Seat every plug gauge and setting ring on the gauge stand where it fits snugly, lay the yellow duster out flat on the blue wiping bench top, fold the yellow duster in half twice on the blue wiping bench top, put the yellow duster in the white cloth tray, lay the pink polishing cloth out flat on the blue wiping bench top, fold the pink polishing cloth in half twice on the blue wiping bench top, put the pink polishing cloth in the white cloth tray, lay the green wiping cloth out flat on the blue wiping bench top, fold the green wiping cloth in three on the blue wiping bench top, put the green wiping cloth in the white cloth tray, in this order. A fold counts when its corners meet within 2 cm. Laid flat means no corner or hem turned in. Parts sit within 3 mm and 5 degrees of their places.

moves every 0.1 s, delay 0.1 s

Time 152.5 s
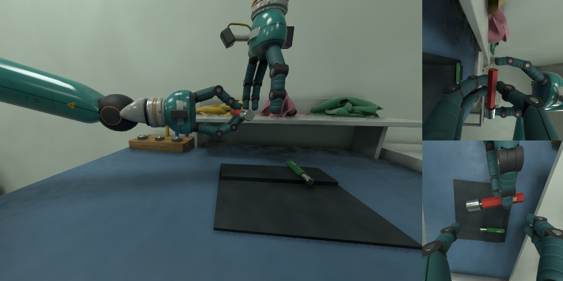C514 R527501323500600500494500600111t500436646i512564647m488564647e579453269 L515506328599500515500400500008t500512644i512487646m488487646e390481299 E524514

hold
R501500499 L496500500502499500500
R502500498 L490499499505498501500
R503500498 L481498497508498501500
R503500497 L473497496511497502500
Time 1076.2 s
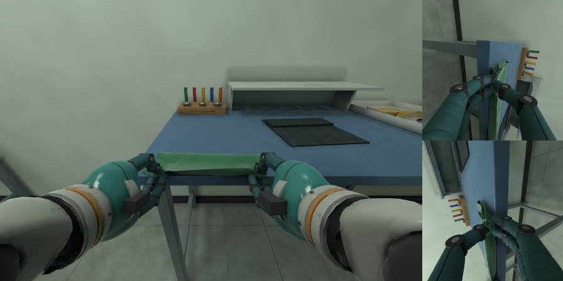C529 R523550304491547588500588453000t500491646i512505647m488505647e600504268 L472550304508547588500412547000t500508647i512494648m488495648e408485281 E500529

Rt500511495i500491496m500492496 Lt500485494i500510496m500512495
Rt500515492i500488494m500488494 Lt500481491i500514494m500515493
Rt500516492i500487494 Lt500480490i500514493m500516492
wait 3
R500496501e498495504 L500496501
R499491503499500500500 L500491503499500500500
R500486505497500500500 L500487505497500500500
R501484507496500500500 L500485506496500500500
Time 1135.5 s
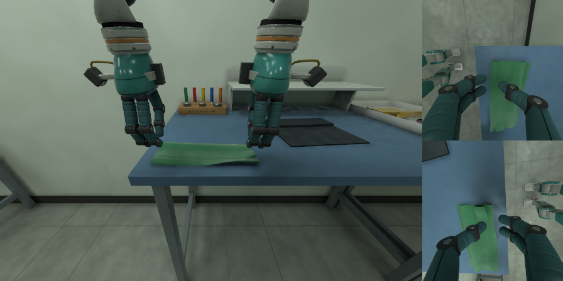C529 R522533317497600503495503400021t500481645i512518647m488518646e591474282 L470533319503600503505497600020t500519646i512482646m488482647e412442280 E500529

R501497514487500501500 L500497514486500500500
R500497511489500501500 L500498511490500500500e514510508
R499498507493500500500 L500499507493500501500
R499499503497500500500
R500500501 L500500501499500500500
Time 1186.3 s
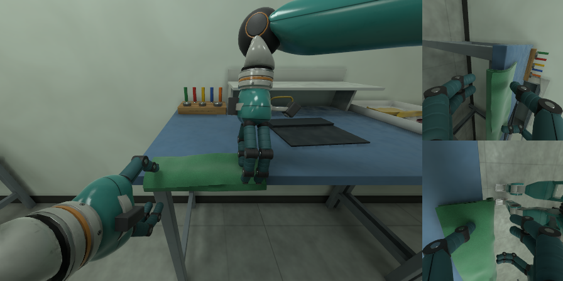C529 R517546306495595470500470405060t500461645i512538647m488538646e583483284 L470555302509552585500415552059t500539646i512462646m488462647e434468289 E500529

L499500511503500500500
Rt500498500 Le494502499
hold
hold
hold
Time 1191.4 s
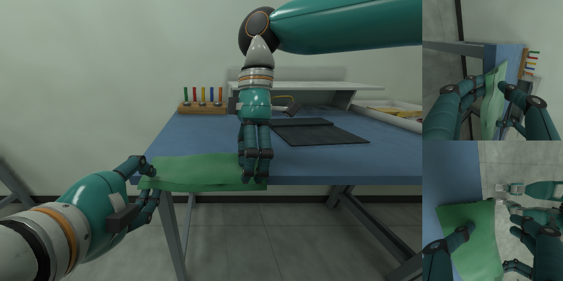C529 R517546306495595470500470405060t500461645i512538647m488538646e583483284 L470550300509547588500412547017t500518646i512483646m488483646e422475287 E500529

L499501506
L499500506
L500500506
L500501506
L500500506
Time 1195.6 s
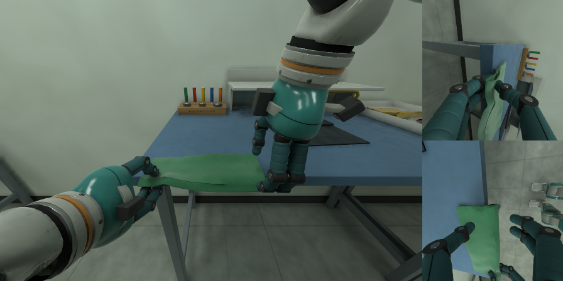C529 R523540299493596527500527404061t500460646i512538647m488538646e601477276 L470551303509547588500412547000t500510647i512493648m488493648e421474287 E500529

R500501493515499500500
R499501493515499500500
R500502493515500501500
R500503494515500501500
R501505494515500500500
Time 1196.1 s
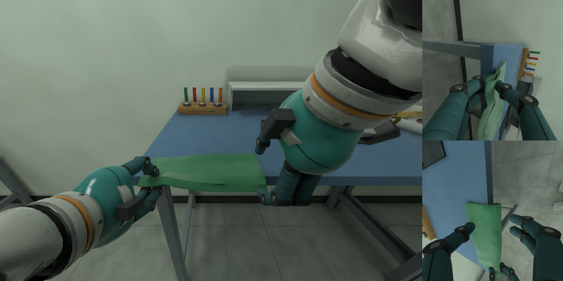C529 R523540296492584553500553415061t500460646i512538647m488538646e600483276 L470551303509547588500412547000t500510647i512493648m488493648e421474287 E500529

R500506495515500500500
R499508496515499501500
R500512497514499501500
R500516497513500500500
R500519500511500500500
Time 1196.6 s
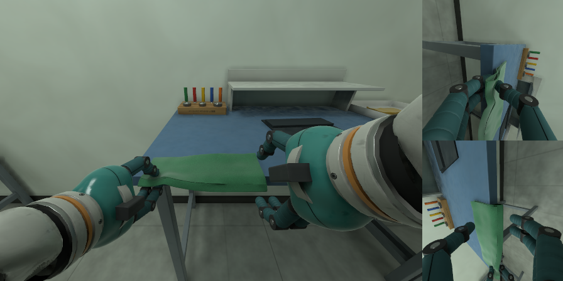C529 R523543295491569572501572431061t500460646i512538647m488538646e598491275 L470551303509547588500412547000t500510647i512493648m488493648e421474287 E500529

R499520503509500500500
R500519507508500500500
R501516510507500500500
R501510513507500500500
R500505515507500500500
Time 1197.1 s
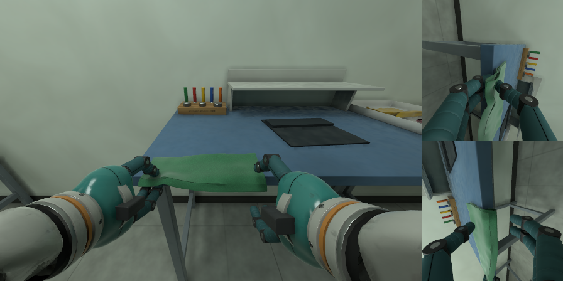C529 R523553297491556583500583444061t500460646i512538647m488538646e596501272 L470551303509547588500412547000t500510647i512493648m488493648e421474287 E500529

R500502515505500500500
R500500512504500500500
R500499507
hold
R500499500 Lm500510495
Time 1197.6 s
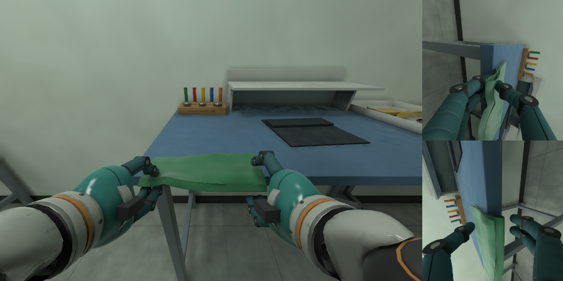C529 R523554304491548587501588452061t500460646i512538647m488538646e596501272 L470551303509547588500412547000t500510647i512493648m488493648e421474287 E500529

hold
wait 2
R500498502
R499495503501500500500
R499493503
R500492502501500500500
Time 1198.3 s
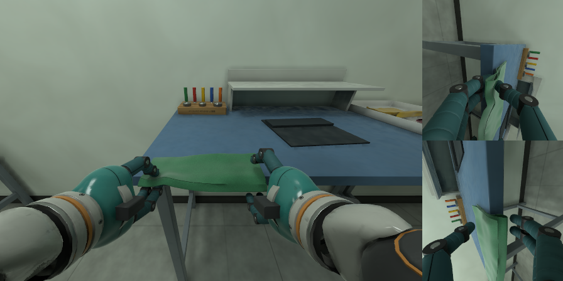C529 R522553305491548587500588452061t500460646i512538647m488538646e596501272 L470551303509547588500412547000t500510647i512493648m488493648e421474287 E500529

R500491500
R499491498
R499492496
R499492495
R499493495
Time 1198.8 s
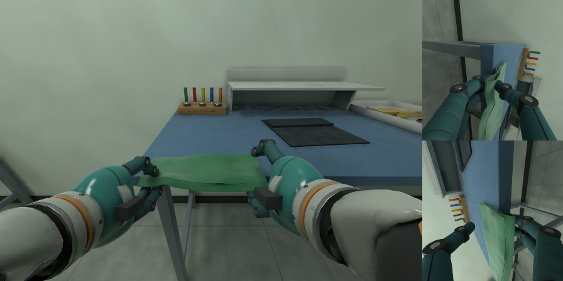C529 R522548304491547588501588453061t500460646i512538647m488538646e596499273 L470551303509547588500412547000t500510647i512493648m488493648e421474287 E500529

R500495495
R500497497
R500499499
hold
hold
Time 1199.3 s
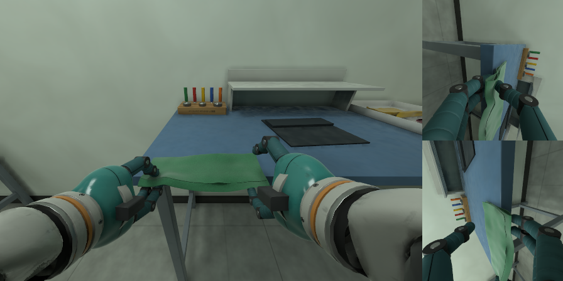C529 R522546302491547588500588453061t500460646i512538647m488538646e596499273 L470551303509547588500412547000t500510647i512493648m488493648e421474287 E500529

R501502499t500508500i500492500m500492500
R501505497t500512500i500488500m500488500
R501508495t500512500i500488500m500488500
R501509495t500513500i500488500m500488500
R501508496e499503500
R500506497t500505498i500496499m500496499
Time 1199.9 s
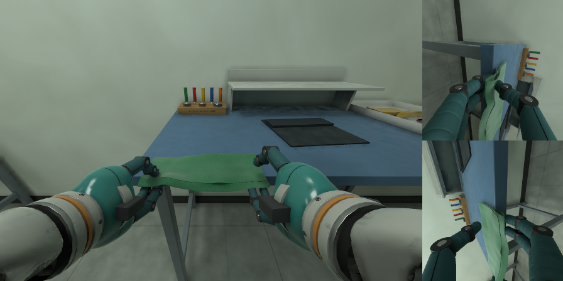C529 R523549300491547588501588453031t500476646i512524647m488524647e595501273 L470551303509547588500412547000t500510647i512493648m488493648e421474287 E500529

Rt500503500i500497500m500497500
Rt500503499i500498499
Rt500508498i500494499m500494499
Rt500501500i500499500m500499500
Rt500505499i500496499m500496499
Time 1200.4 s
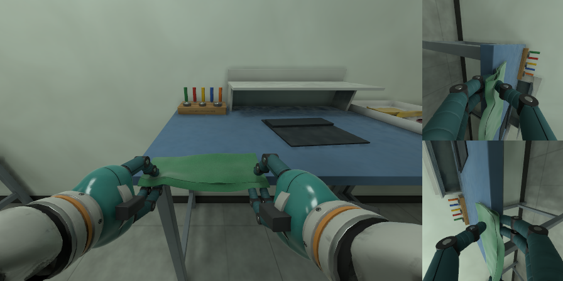C529 R522550300491547588500588453017t500483644i512518646m488518646e595501273 L470551303509547588500412547000t500510647i512493648m488493648e421474287 E500529

Rt500498502i500500501m500499501
Rt500503499i500497499m500497499
R500500502t500498501i500500501m500500501
R499501504
R499501506i500501501
R500500506
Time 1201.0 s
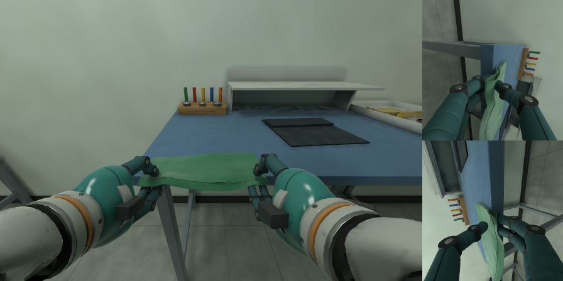C529 R522550301491547588501588453017t500483645i512517647m488517647e595501273 L470551303509547588500412547000t500510647i512493648m488493648e421474287 E500529

R501499506t500499500
R500499506
R500500505
R500500505
hold
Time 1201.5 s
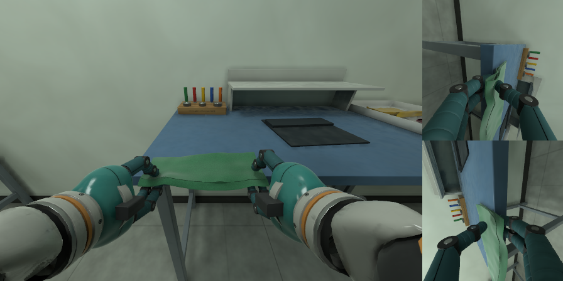C529 R522550304491547588500588453018t500482645i512517647m488517647e596500273 L470551303509547588500412547000t500510647i512493648m488493648e421474287 E500529

hold
R500500500
hold
Rt500504500i500496500m500495500
Ri500495500m500494500
R500501500t500504500i500495500m500494500
Rt500504501i500495500m500494500
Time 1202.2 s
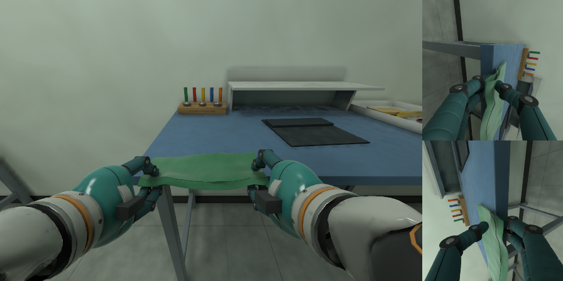C529 R523550305491547588500588453010t500486645i512513647m488512647e596500273 L470551303509547588500412547000t500510647i512493648m488493648e421474287 E500529

Rt500504501i500495500m500494500
Rt500505500i500495500m500494500
Rt500506500i500494500m500494500
R499500499t500506499i500494499m500493499
R499501499t500507499i500493499
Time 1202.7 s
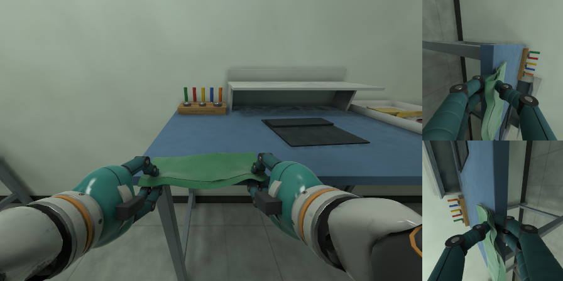C529 R522550304491547588500588453000t500490647i512509648m488506648e596500273 L470551303509547588500412547000t500510647i512493648m488493648e421474287 E500529

Rt500503499i500492499
Rt500504498i500494498m500496498
R500500500t500508496i500494497m500493497
Rt500512495i500492496m500491496
Rt500513495i500491496m500490496
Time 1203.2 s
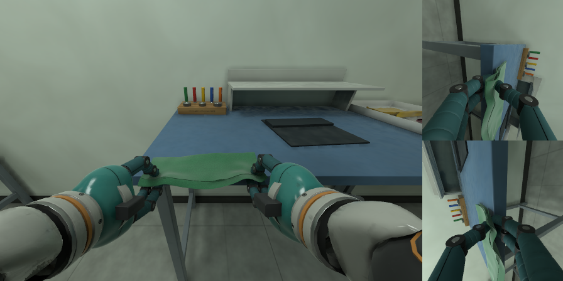C529 R522551304491547588500588453000t500490647i512507648m488505648e595500273 L470551303509547588500412547000t500510647i512493648m488493648e421474287 E500529

Rt500513495
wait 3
Rt500514494i500490496m500488495 Lt500485493i500511495m500511495
Rt500518491i500486494m500485493 Lt500480490i500514493m500514493
Rt500519490i500486493 Li500515493m500515493
R500499500m500484492 Lt500480490
R500496501498500500500 L500497501498500500500
R500491502496500500500 L500492502496500500500
R499486503493500500500 L500487504493500500500
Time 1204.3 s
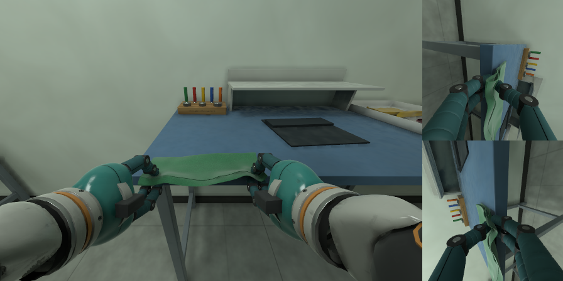C529 R522549304491549587500587451000t500491647i512505647m488505648e596499273 L470550303509549587500413549000t500510647i512493648m488493648e421473287 E500529

R499483503490500500500 L500484506491500501500
R500482504489500500500 L500481505489500501500
R501482505488500500500 L500481505487500500500
R500482506487501499500 L500482505486499500500e489459490
R500483506486501499500 L500483506486499501500
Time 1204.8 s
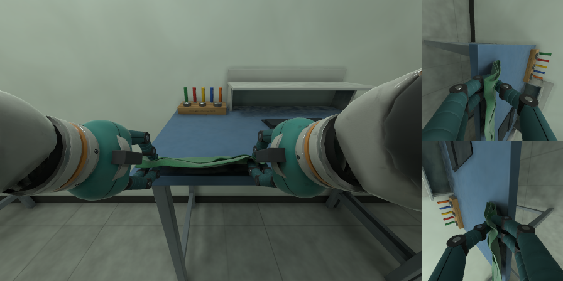C529 R522540306492564576500576436000t500491647i512505647m488505648e599489275 L470541306508565576500424565000t500509647i512493648m488493648e415456284 E500529

R500485507486500499500 L500483507486500501500
R501485507486500500500 L501482508486500500500
R500485507485501500500 L500483508486499500500
R500485507485501499500 L500485508486499501500
R499486508486500499500 L500486508486500501500
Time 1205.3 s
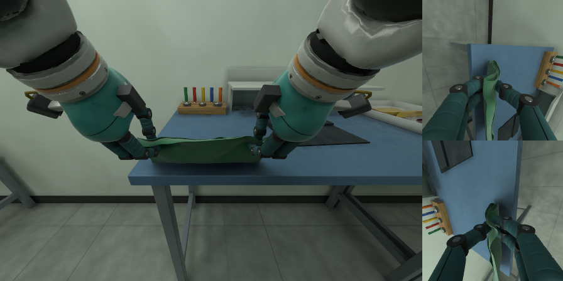C529 R522533309493582557500557418000t500492646i512505647m488505648e600475277 L470532309506582557500443582000t500509647i512493648m488493648e410437278 E500529

R500486509486500499500 L500487508485500501500
R500484510486500500500t500518491 L499485507486499500500
R500483509486501500500 L499484507486499500500
R500483508487501499500 L499483506487500500500
R499483506488500499500 L500483506487500500500
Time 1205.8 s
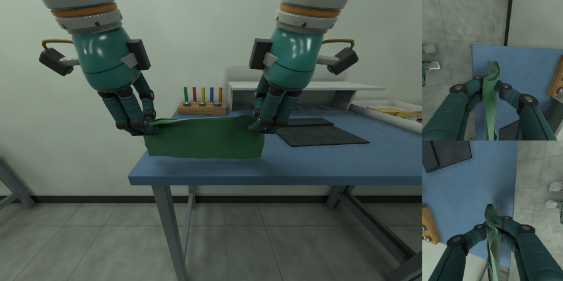C529 R522523314495595532500532405000t500492646i512505647m488505648e598465279 L470524313506595532500468595000t500509647i512493648m488493648e411425271 E500529

R500483506489500500500 L500483506488500501500e501496498
R500483506489500500500 L501483506489500501500
R501486505491500500500 L501486505491500500500
R500490503494500500500 L499491503493500500500
R500495502497500500500 L499495502
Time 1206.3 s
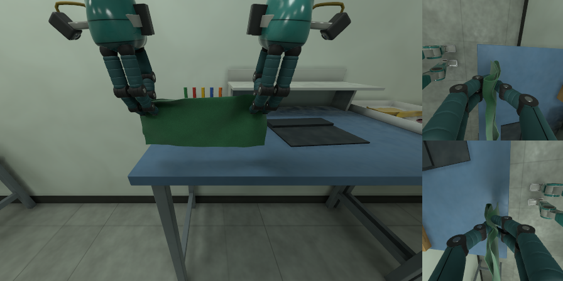C529 R522516316495599515500515401000t500492646i512505647m488505648e595461280 L470516315505599514500486599000t500509647i512493648m488493648e411425271 E500529

hold
hold
hold
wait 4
B500499500
B500498500
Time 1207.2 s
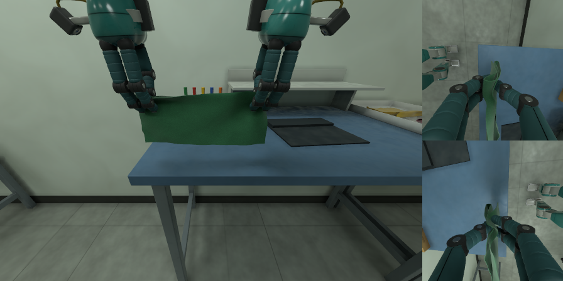C529 R522515316495599514501514401000t500492646i512505647m488505648e595461280 L470516316505599514500486599000t500509647i512493648m488493648e411425271 E500529

R500500500 L500500500 B500496500
B501494500
B501492500
B501491500
B500490500
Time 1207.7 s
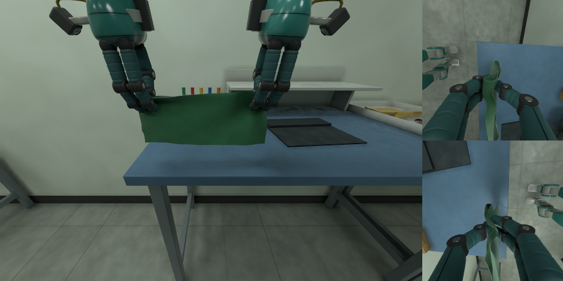C529 R522517315495599514501514401000t500492646i512505647m488505648e594463279 L470517315505599514500486599000t500509647i512493648m488493648e410426270 E500529

B500488500
B501486500
B501485500
B501483500
B501481500
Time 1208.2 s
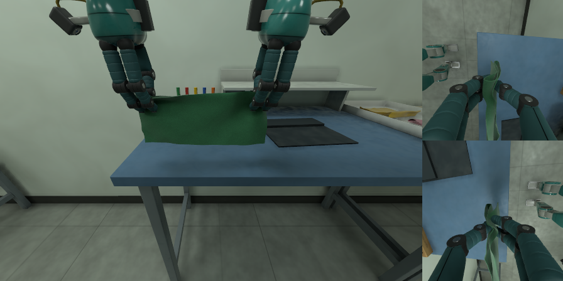C528 R526517317495599514501514401000t500492646i512505647m488505648e599463281 L474517316505599514500486599000t500509647i512493648m488493648e415426271 E500529

B501480500
B501479500
B502478500
B502476500
B502475500
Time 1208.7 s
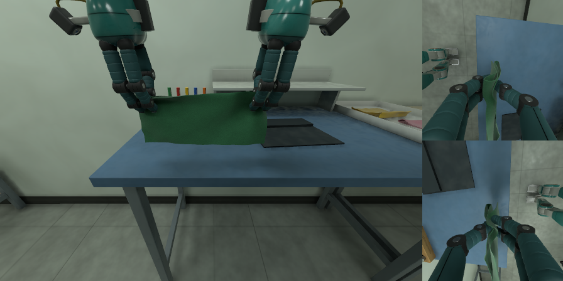C528 R525516316495599514501514401000t500492646i512505647m488505648e597461281 L473516316505599514500486599000t500509647i512493648m488493648e413425271 E500529

B501473500
B501472500
B502470500
B502469500
B502469500
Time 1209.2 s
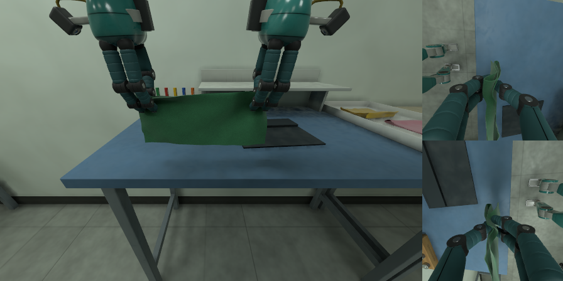C528 R525514315495599514501514401000t500492646i512505647m488505648e596460280 L473514315505599514500486599000t500509647i512493648m488493648e412423270 E500529

B502468500
B502467500
B502465500
B502464500
B502464500
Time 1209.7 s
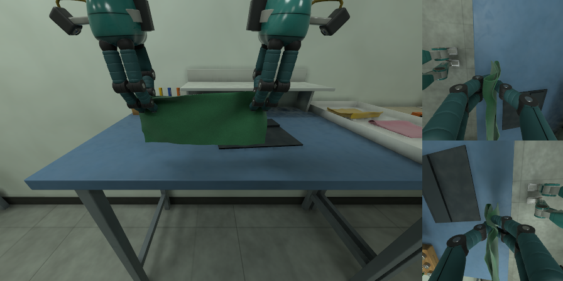C529 R524513319495599514500514401000t500492646i512505647m488505648e596458283 L472513319505599514500486599000t500509647i512493648m488493648e412422274 E500529

B502463500
B502462500
B503462500
B503461500
B502461500
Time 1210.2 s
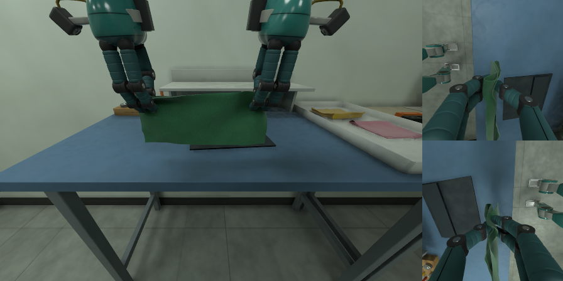C529 R528515318495599514501514401000t500492646i512505647m488505648e600461283 L476515317505599514500486599000t500509647i512493648m488493648e417424273 E500529

B502460500
B502460500
B503459500
B503459501
B503459500
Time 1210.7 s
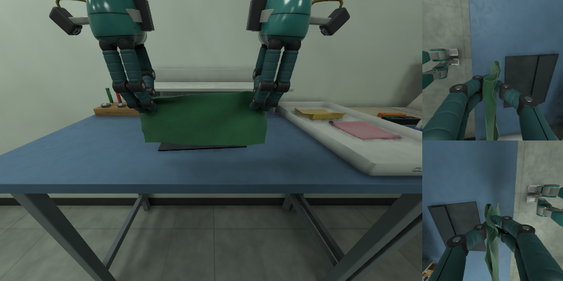C529 R529519315495599514500514401000t500492646i512505647m488505648e599465279 L477519315505599514501486599000t500509647i512493648m488493648e415429271 E500529

B502458500
B502458500
B502458500
B503459500
B503459500
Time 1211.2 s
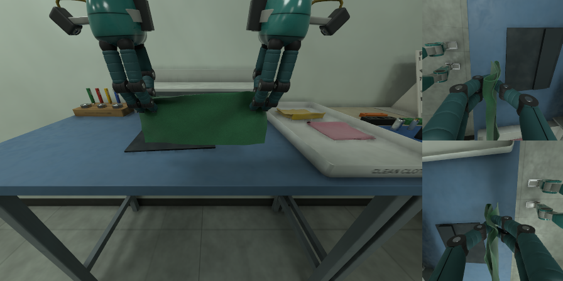C528 R525513316495599514501514401000t500492646i512505647m488505648e597459280 L473513315505599514500486599000t500509647i512493648m488493648e413422271 E500529

B503459500
B502459500
B502459500
B502460500
B502460500
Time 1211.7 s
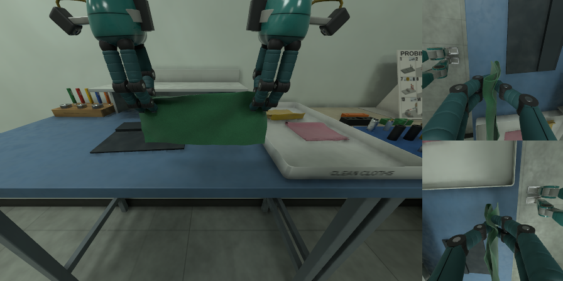C529 R527516316495599514501514401000t500492646i512505647m488505648e600462281 L475516315505599514500486599000t500509647i512493648m488493648e416425271 E500529

B503461500
B503461500
B502462500
B502463500
B502463500
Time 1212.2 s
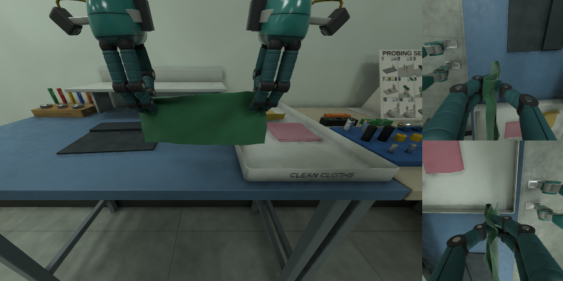C528 R524515318495599514500514401000t500492646i512505647m488505648e596460282 L472515318505599514501486599000t500509647i512493648m488493648e412424274 E500529

B502464500
B502465500
B502466500
B502467501
B502468500
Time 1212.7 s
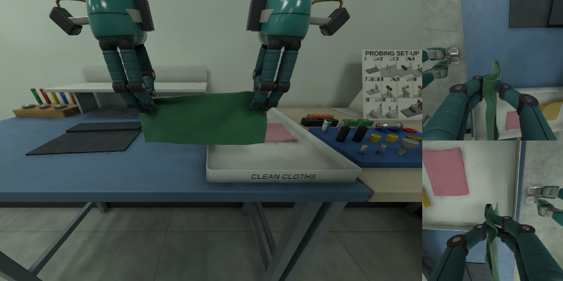C528 R520515313495599514501514401000t500492646i512505647m488505648e591461277 L468515312505599514500486599000t500509647i512493648m488493648e407424267 E500529

B502469500
B502471500
B502472500
B502473500
B501474500
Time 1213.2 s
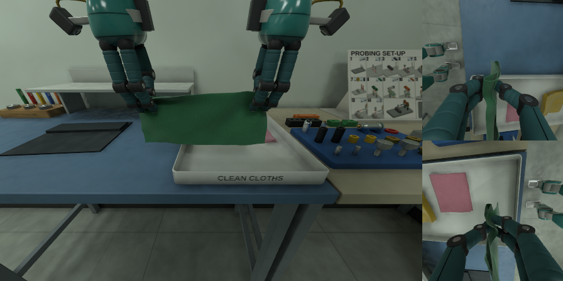C528 R525514317495599514501514401000t500492646i512505647m488505648e597460281 L473514316505599514500486599000t500509647i512493648m488493648e413423272 E500529

B501475500
B501477500
B502478500
B502479500
B501481500
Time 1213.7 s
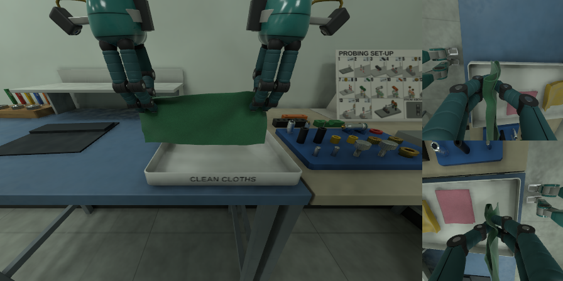C529 R524517316495599514501514401000t500492646i512505647m488505648e596463281 L472517315505599514499486599000t500509647i512493648m488493648e413426270 E500529

B501483500
B501484500
B501485500
B501487500
B501489500
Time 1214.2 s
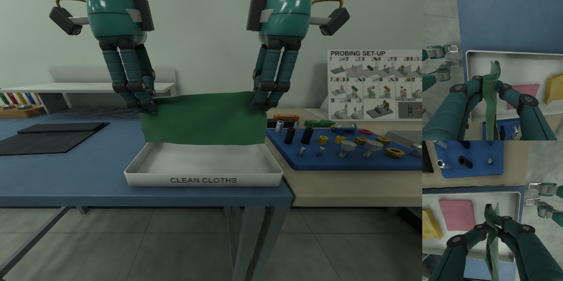C528 R524514318495599514501514401000t500492646i512505647m488505648e596459282 L472514317505599514500486599000t500509647i512493648m488493648e413423272 E500529

B500491500
B500492500
B500493500
B500495500
B500497500
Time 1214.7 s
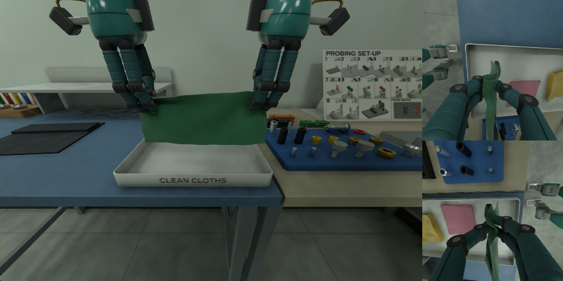C529 R521512318495599514500514401000t500492646i512505647m488505648e593457281 L469512317505599514500486599000t500509647i512493648m488493648e409421273 E500529

hold
hold
hold
hold
R498501497499500500500 L497501497499500500500
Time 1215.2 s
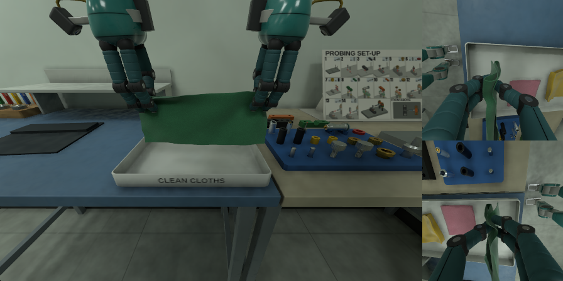C528 R522515317495599514501514401000t500492646i512505647m488505648e594461281 L470515316505599514500486599000t500509647i512493648m488493648e410424272 E500529

R495502494498500500500 L494503494498500500500
R493503492497500500500 L493504492497500500500
R492505491497500500500 L493505491497500500500
R492506490497500500500 L494506491497500500500
R493506489497500500500 L495506491497500500500
